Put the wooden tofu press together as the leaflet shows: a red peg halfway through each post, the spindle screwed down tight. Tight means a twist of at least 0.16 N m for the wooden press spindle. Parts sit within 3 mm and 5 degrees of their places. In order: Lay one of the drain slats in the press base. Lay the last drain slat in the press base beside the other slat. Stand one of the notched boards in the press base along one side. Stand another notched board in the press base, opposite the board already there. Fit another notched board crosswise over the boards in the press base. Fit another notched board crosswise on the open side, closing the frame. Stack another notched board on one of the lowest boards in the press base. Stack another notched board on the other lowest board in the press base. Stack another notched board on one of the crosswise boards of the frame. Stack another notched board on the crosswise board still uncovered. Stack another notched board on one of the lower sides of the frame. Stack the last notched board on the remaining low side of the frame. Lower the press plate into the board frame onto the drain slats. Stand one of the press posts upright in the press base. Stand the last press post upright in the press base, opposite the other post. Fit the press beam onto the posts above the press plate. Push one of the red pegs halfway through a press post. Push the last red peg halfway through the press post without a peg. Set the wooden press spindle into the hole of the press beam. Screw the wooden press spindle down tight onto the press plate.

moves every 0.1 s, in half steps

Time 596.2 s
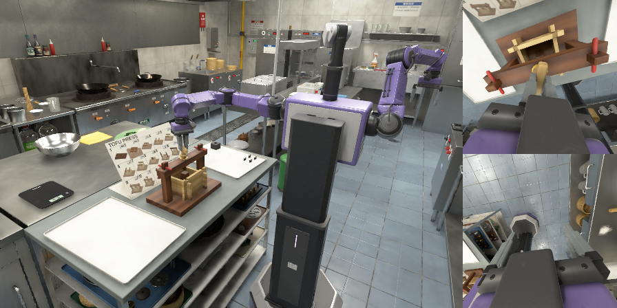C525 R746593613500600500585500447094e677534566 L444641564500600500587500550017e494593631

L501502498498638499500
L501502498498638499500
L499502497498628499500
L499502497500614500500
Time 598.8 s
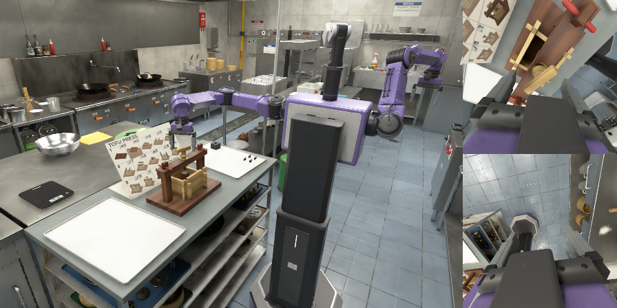C525 R746593613500600500585500447094e677534566 L444641564500600500600500494094e494593631

L500500500500364500500
L500500500500364500500
L500500500500364500500
L500500500500364500500
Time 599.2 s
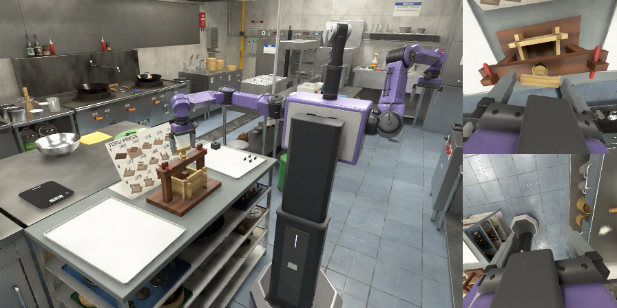C525 R746593613500600500585500447094e677533566 L444641564500600500572500570094e494592631

L500498500500362500500
L500498500500362500500
L499498502500364500500
L500500500500374500500
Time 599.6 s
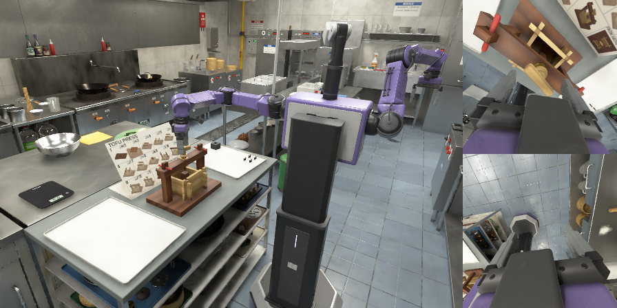C525 R746593613500600500585500447094e676533566 L444641563500600500496500600094e494592631

L500500500500386500500
L500500500500408500500
L500500500500428500500
L500500500500454500500
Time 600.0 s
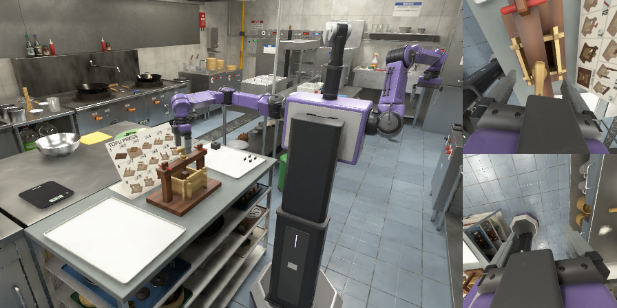C525 R746593613500600500585500447094e676533566 L444641563500600500439500579094e494592631

hold
hold
L500500500500500500497
hold
